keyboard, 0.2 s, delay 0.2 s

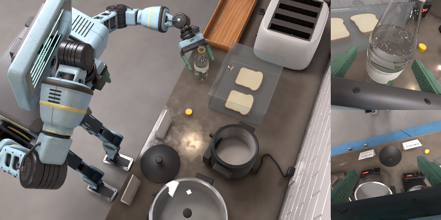R -290 895 515, 0 100 0, 43 0 90, 110. L 48 1273 872, 39 42 -82, -91 0 -42, 101. Camera 1367, -8 89 45, 100 9 0

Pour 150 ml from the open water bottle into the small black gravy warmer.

L> d1 s1
